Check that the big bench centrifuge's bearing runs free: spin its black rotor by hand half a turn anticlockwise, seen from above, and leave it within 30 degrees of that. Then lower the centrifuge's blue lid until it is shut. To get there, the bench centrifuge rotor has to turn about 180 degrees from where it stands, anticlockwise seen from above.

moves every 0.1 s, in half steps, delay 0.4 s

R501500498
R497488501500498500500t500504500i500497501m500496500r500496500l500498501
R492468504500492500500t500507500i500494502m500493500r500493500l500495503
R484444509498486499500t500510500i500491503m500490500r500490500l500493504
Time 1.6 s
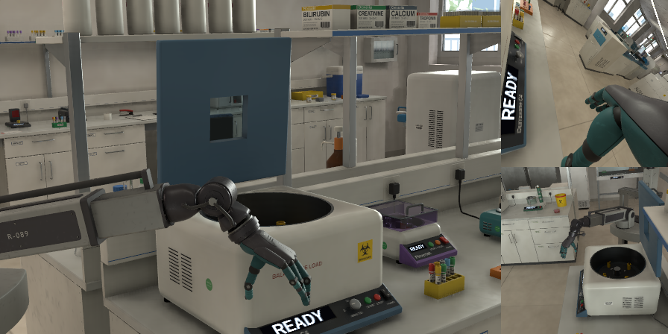C511 R513622557500600499599500485093t515490622i521603619m504605623r487605619l472601598e461576561

R478424518497480497500t500511500i500490503m500489500r500490500l500494503
R476414529497476497500t500511500i500489502m500489500r500489500l501493503
R479414545499472497500t500511500i500489501m500489500r500489500l501492503
R481426561498470499500t500510500i500489501m500489500r500489500l501491503
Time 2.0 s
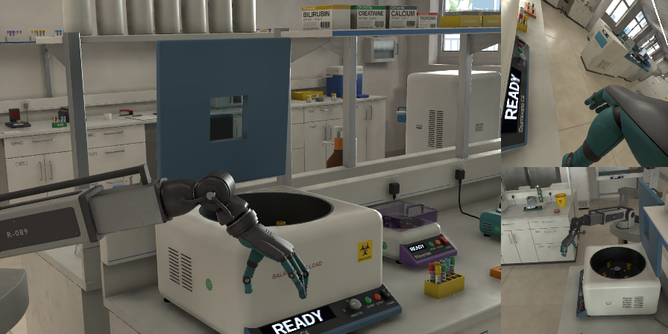C511 R511615559500600499600499490087t515497622i521598621m504599623r488599620l472597601e459571561

R485442573498470499500t500507500i500490500m500488500r500489500l500490503
R489460586500470500500t500506500i500489500m500488500r500489500l500491502
R491476597502470501500t500505500i500490500m500488500r500489500l500491502
R491488603501468503500t500506500i500492500m500495500r500495500l500491501
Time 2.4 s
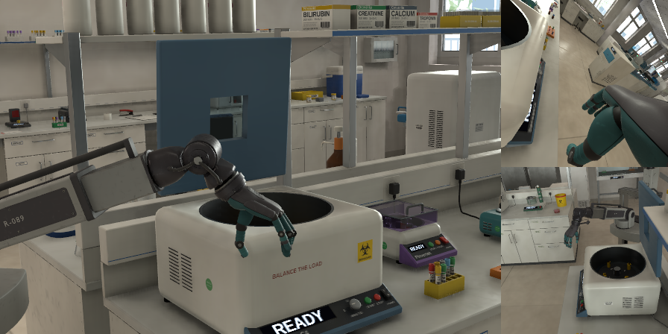C511 R506597568503600496599497510060t515510622i521584623m504585623r488585620l472588605e454556565

R490494605501468503500t500507500i500495500m500495500r500494500l500492501
R491498603501470503500t500508500i500496500m500497500l500494500
R491500603502470501500t500508500l500497500
R491504603504470501500t500503499i500495500m500497500
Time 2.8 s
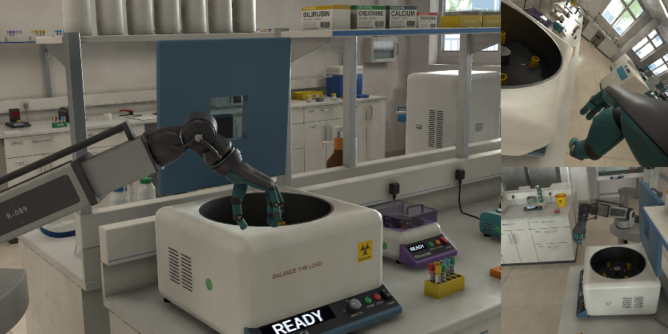C511 R504591589504600496595498532040t515517622i521572623m504571623r488573620l472577607e454551577

R490506605503470503500t501511497i500492499m500495499
R491508603501470503500t500501500i500500499m500499500
R491510603502470501500t500501501i500503500m500501500
R492514602504472501500t499497501
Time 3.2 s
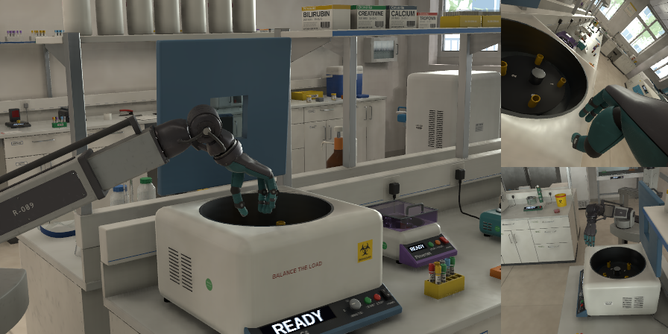C511 R501591612504600497585498553028t515525622i521568623m504568623r488569620l472571607e455551591

R494518602503472503500
R494522600503472503500
R494526600504472501500
R495530599504474501500
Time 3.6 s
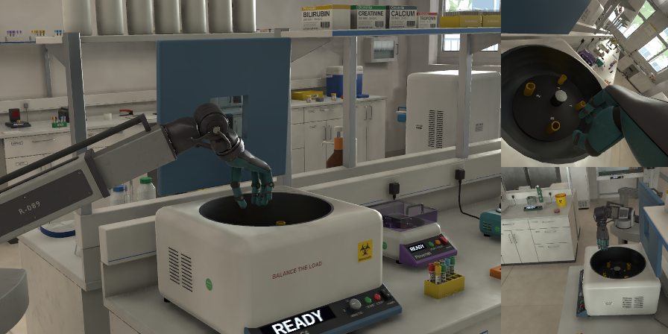C511 R499593635503600498571499570025t515527622i521568623m504567623r488569620l472571608e458552606

R497530599504474501500
R496530595504474501500
R497528587503476499500
R497522570503482499500
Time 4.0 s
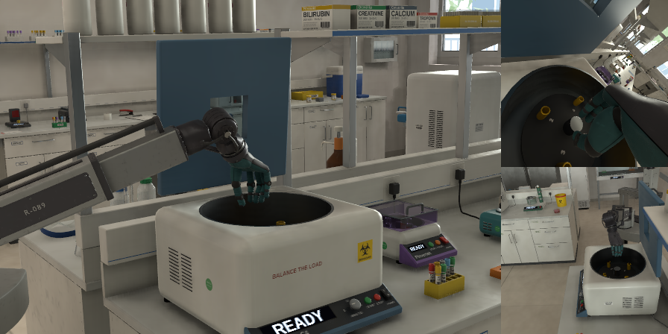C511 R497598657501600500556500583026t515527622i521568623m504568623r488569620l472571608e462556622

R498518551502488501500
R500510528502492501500
R501504509
hold
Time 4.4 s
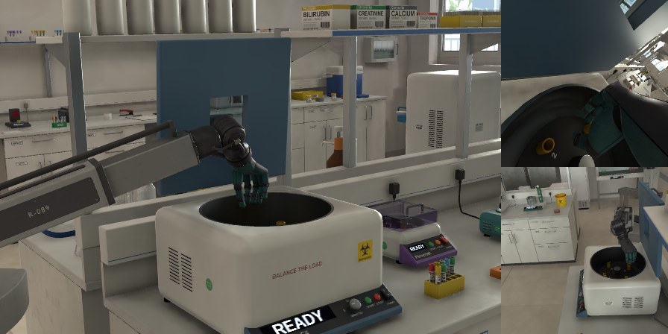C511 R496604676501600501540499591026t515527622i521568623m504568623r488569620l472571608e466561637

hold
hold
hold
hold
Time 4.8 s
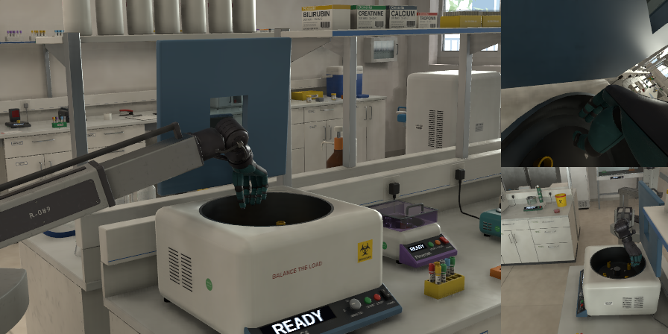C511 R495605680501600501537498593026t515527622i521568623m504568623r488569620l472571608e467562640

R504498495
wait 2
R501502496
R501520496
R499540497
R497554497
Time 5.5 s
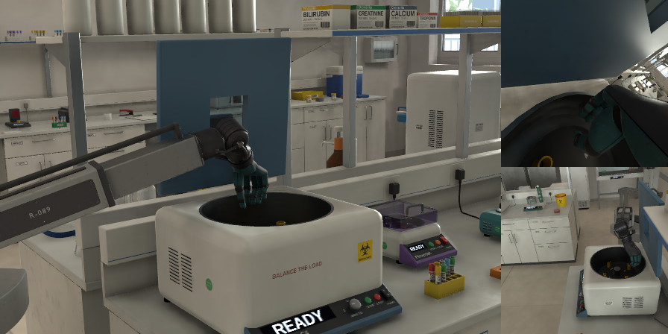C511 R496605680501600501537498593026t515527622i521568623m504568623r488569620l472571608e467562639

R496556494
R492546486
R486530480
R477516470
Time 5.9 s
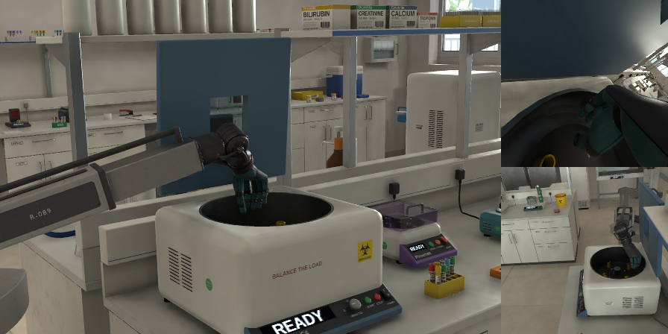C511 R495611680501600502537498593026t515527622i521568623m504568623r488569620l472571608e467569639

R472504462
R473500453
R475498446500502500500
R482498435
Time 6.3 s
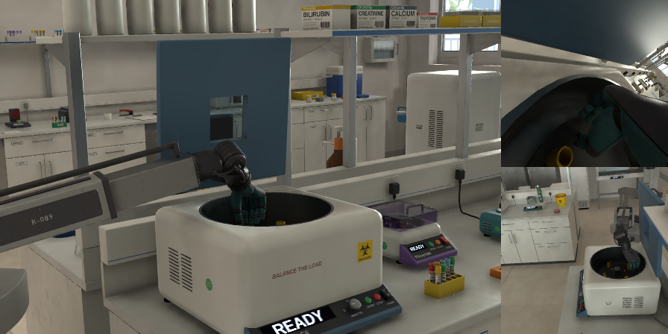C511 R493620677501600502537498593026t515527622i521568623m504568623r488569620l472571608e463575636

R490500426
R505500419
R521500416497500501500
R537500420
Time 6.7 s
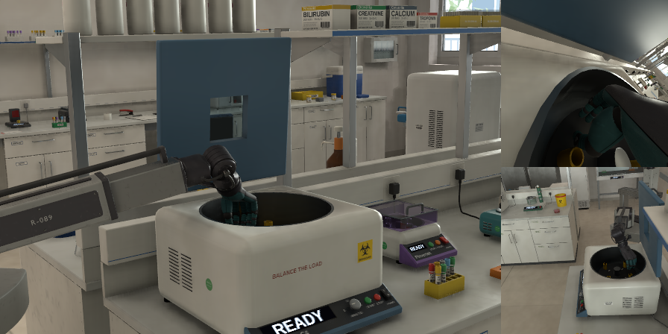C511 R487620666501600502538498592026t515527622i521568623m504568623r488569620l472571608e457575625

R548500428498500499500
R563500440499498497500
R573500453
R582500469499498497500
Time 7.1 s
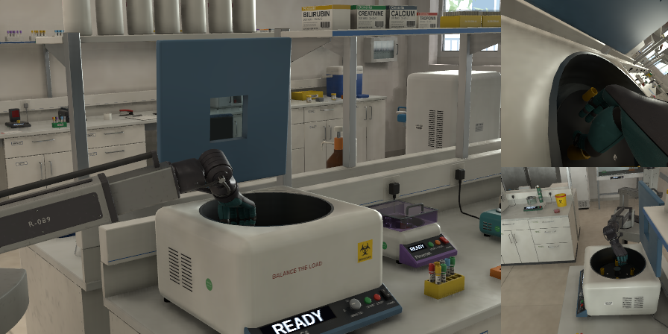C511 R489620649501600501538499592026t515527622i521568623m504568623r488569620l472571608e459575611

R585500483497498497500
R585500500497498497500
R581500518499498497500
R573500534500496496500
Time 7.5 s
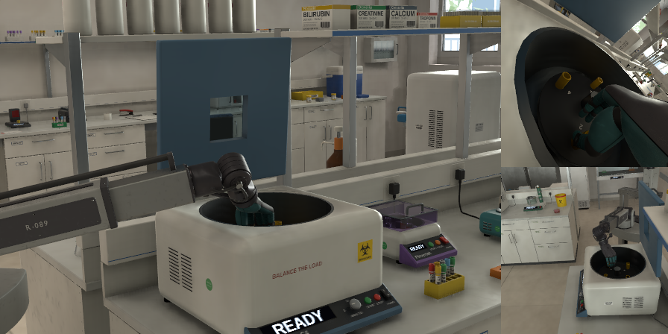C511 R503620638502600501537498593026t515527622i521568623m504568623r488569620l472571608e474575604

R562500540500496496500
R542500535
R524498526501498498500
R510498512
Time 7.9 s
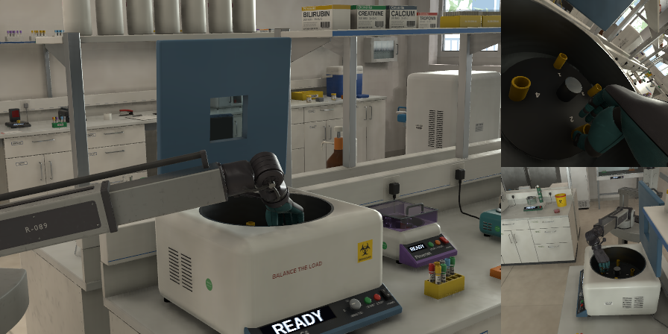C511 R521621640503600499535499594026t515527622i521568623m504568623r488569620l472571608e491575608

R504498501501500498500
hold
hold
hold
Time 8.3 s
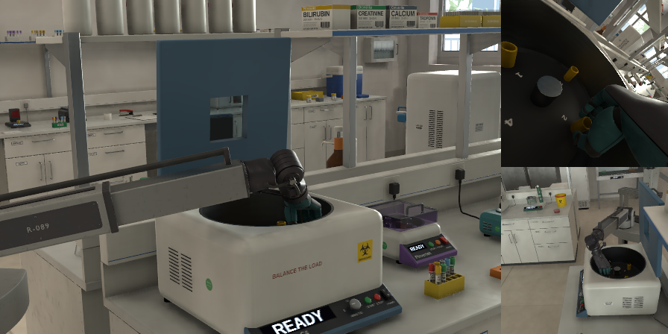C511 R529621647505600499533499594026t515527622i521568623m504568623r488569620l472571608e497574613

hold
R501480498
R499458497
R491448496498502499500
R476446495498504499500
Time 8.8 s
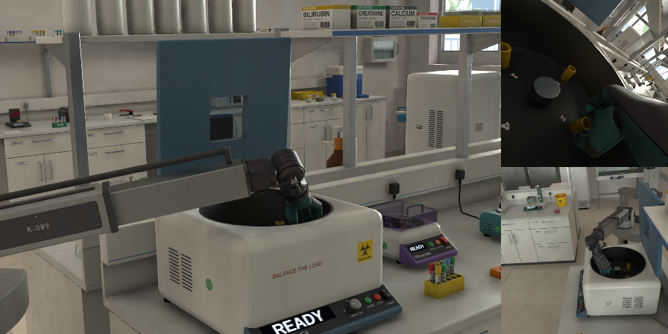C511 R530620647506600499533499594026t515527622i521568623m504568623r488569620l472571608e497574613

R452448492495506496500
R427448490492510493500
R409452485490512492500
R403456485488512493500
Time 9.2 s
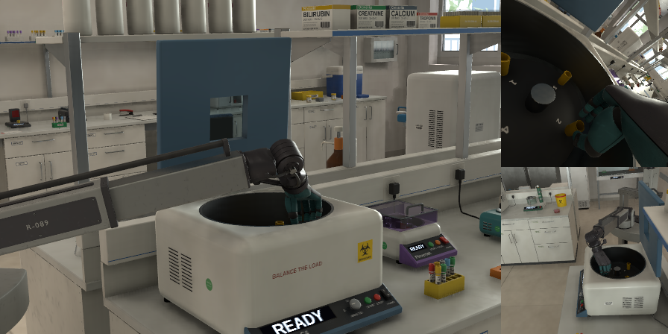C511 R528612647506600498534499594026t515527622i521568623m504568623r488569620l472571608e494566613

R402458482488510493500
R403460480487508495500
R400462482487508495500
R400462482487510495500
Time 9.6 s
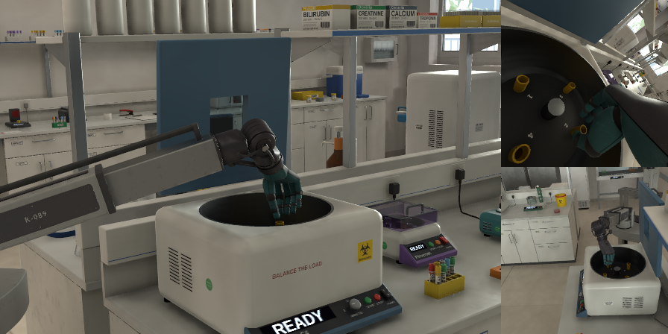C511 R512601644511599492541503591026t515527622i521568623m504568623r488569620l472571608e472556614

R400462482485510494500
R400464482485508494500
R399464483487508495500
R399464485487508495500
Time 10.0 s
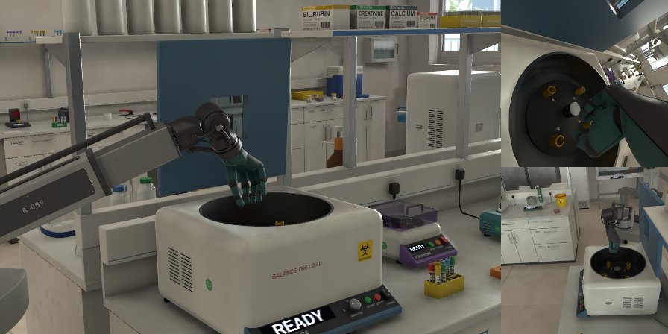C511 R490592640516597482548508587026t515527622i521568623m504568623r488569620l472571608e448550615

R400462488487506495500
R401462491487506495500
R402460499487506495500
R403460508487506495500
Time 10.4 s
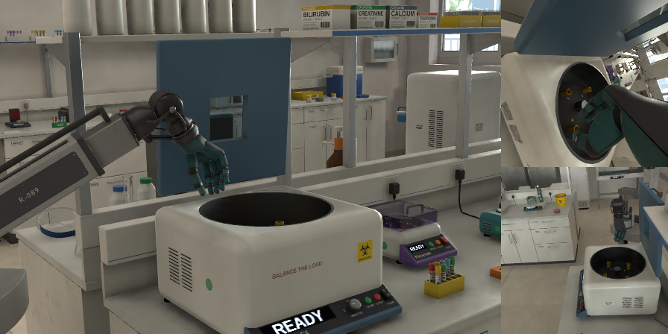C511 R468584637520594472555514583026t515527622i521568623m504568623r488569620l472571608e424544616

R407458525485506494500
R414458542485504494500
R424456559486502492500
R434452567488500493500
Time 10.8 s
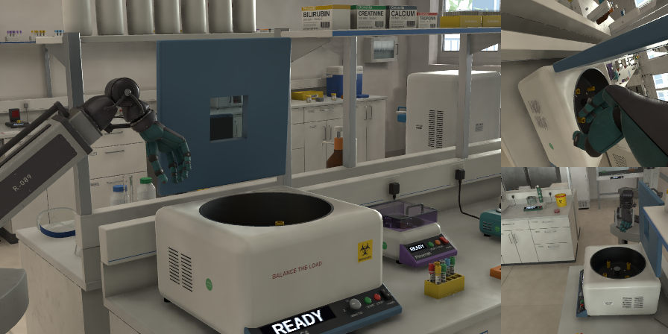C511 R446576636523590462559518579026t515527622i521568623m504568623r488569620l472571608e402539620

R448448575489500494500
R464444578490500492500
R491440580490500492500
R515438578490500492500
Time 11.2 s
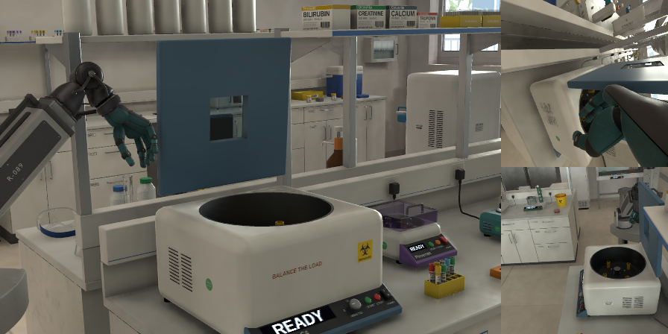C511 R428566645528584453563521575026t515527622i521568623m504568623r488569620l472571608e386532634

R539438572486502491500
R554438565485506490500
R568440558483510489500
R573442549482512487500
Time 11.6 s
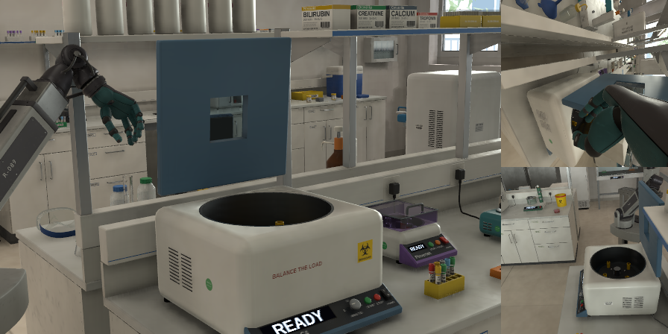C511 R422554662533578446564523573026t515527622i521568623m504568623r488569620l472571608e383522653

R570450535481512489500
R562460517483512489500
R551476496488508491500
R538490478493504495500
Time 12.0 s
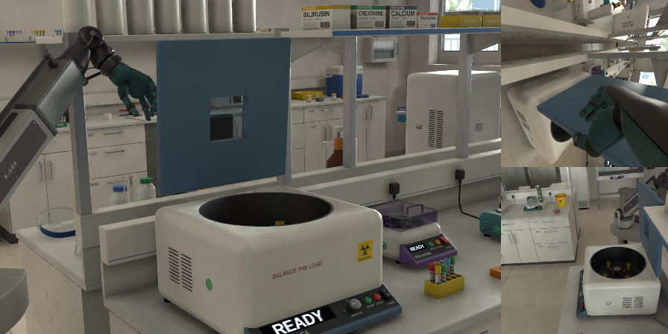C511 R434540676535568435570527566026t515527622i521568623m504568623r488569620l472571608e393511673

R532496465500504500500
R533500457506506500500
R542504445512510502500
R554508424518516504500
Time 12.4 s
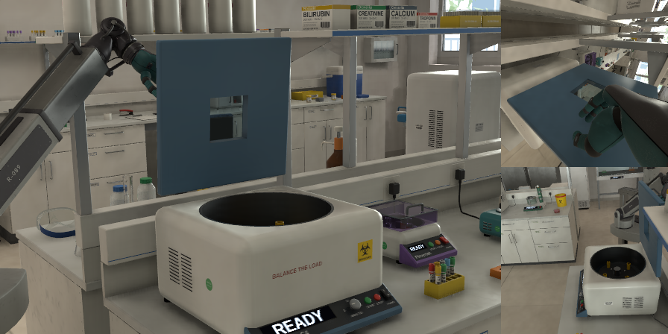C511 R446533679533558426577529557026t515527622i521568623m504568623r488569620l472571608e402508680

R565516407521520506500
R567526401524522505500
R566536405526522505500r498500500
R562546410526520505500
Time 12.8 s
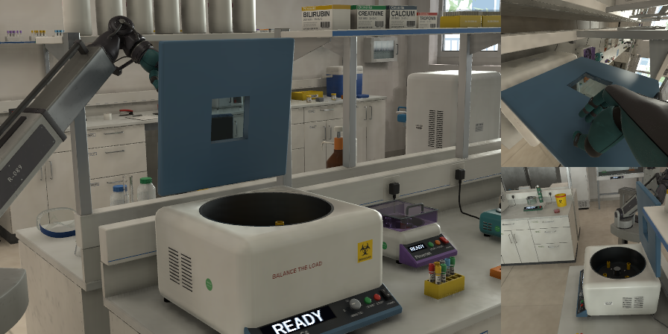C511 R453533671529562427579527555026t515527622i521568623m504568623r489568619l472571608e410507670

R558556415526520504500r498501500
R556564419525520503500r498502501
R552572424525520503500
R548578430525518501500r499503501
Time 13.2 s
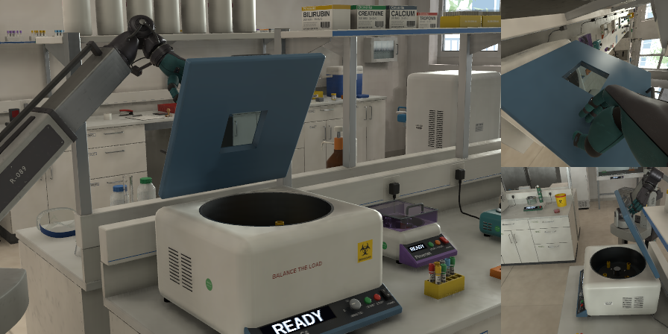C511 R466540653516575436586521547026t515527622i521568623m504568623r488567619l472571608e424510652

R540584438525518501500m500502500
R535586447525516501500r500501500
R530584456523514500500m500503501r501499500
R522580464520514499500
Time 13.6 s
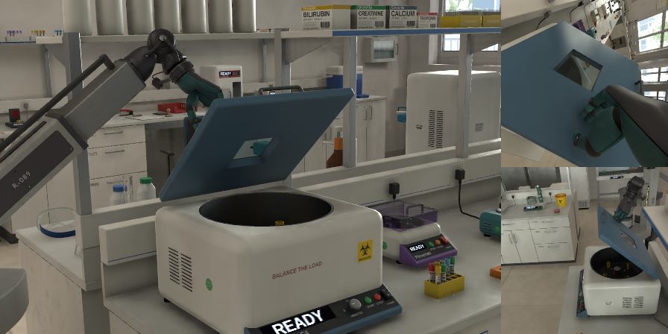C511 R477554637506586449591516538026t515527622i521568623m504567622r486568619l472571608e435521635

R517570472517512500500r501499500
R511562481515510499500m500499500
R508552486513508499500m500499500
R507544488511506498500
